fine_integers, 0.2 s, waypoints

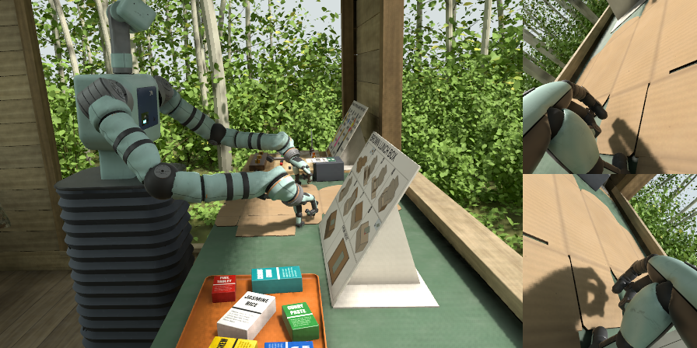R 588 -195 5, 16 19 -97, 64 73 25, 27, tips 10 11 91, 13 66 92, 5 36 62. L 588 194 7, 17 -19 -97, -63 74 -25, 28, tips 10 -11 91, 13 -66 91, 5 -36 62. Base. Camera 556 -1359 434, -8 97 -24, 100 7 -6
58778,-19470,488,10658,28397,3550,2722,1029,1114,9090,1316,6556,9156,541,3637,6226,58799,19368,689,-10468,28429,-3642,2756,1015,-1108,9115,1311,-6612,9147,542,-3636,6228,0,0,0

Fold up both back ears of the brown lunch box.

58783,-18871,1207,10572,28158,4270,1222,1902,1609,8974,1308,6605,9147,547,3616,6277,58903,18745,1508,-10379,28179,-4366,1256,1915,-1608,8915,1306,-6597,9142,547,-3617,6277,3,6,0
